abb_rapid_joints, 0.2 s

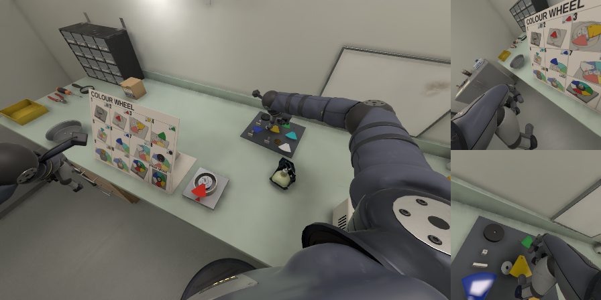R joints 74 55 -93 70 49 -78 105, 593 -517 41, 0 0 -100, 21 -98 0, 30, tips 15 16 109, 16 78 109, 6 43 75, -10 40 66, -21 39 60. L joints 53 53 -49 122 39 -99 69, 520 259 180, 0 0 -100, -94 -34 0, 30, tips 16 -16 107, 16 -78 107, 6 -43 74, -10 -40 66, -21 -39 60. Torso joints 695. Head -24 50. Camera 121 -32 602, 59 -26 -77, -41 -91 0
T_ROB_R: MoveAbsJ [73.8,54.6,-93.3,70.2,48.7,-77.7,104.8], vmax, fine, tool0;
T_ROB_R: g_MoveTo 29.8;
T_ROB_R: Set_thumb [15.5,15.6,109.2];
T_ROB_R: Set_index [15.8,77.8,108.6];
T_ROB_R: Set_middle [6.2,43.2,74.5];
T_ROB_R: Set_ring [-9.6,39.8,65.8];
T_ROB_R: Set_little [-21.3,39.4,59.7];
T_ROB_L: MoveAbsJ [52.8,52.8,-49.0,121.7,39.4,-98.6,69.5], vmax, fine, tool0;
T_ROB_L: g_MoveTo 29.9;
T_ROB_L: Set_thumb [16.3,-16.0,106.9];
T_ROB_L: Set_index [15.8,-78.5,107.5];
T_ROB_L: Set_middle [6.0,-43.4,73.9];
T_ROB_L: Set_ring [-9.6,-40.1,65.9];
T_ROB_L: Set_little [-21.3,-39.3,59.7];
Set_torso [695.1];
Set_head [-24.1,49.9];

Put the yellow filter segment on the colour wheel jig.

T_ROB_R: MoveAbsJ [73.3,54.3,-93.2,69.8,48.5,-77.1,105.0], vmax, fine, tool0;
T_ROB_R: g_MoveTo 30.1;
T_ROB_R: Set_thumb [15.7,15.7,107.2];
T_ROB_R: Set_index [15.3,78.8,107.8];
T_ROB_R: Set_middle [6.2,42.8,74.3];
T_ROB_R: Set_ring [-9.7,40.2,65.3];
T_ROB_R: Set_little [-21.1,39.9,59.6];
T_ROB_L: MoveAbsJ [52.7,52.8,-49.0,121.7,39.4,-98.6,69.5], vmax, fine, tool0;
T_ROB_L: g_MoveTo 30.5;
T_ROB_L: Set_thumb [16.2,-15.9,106.9];
T_ROB_L: Set_index [15.4,-78.4,107.4];
T_ROB_L: Set_middle [6.0,-43.6,73.8];
T_ROB_L: Set_ring [-9.6,-40.2,65.9];
T_ROB_L: Set_little [-21.1,-38.5,59.1];
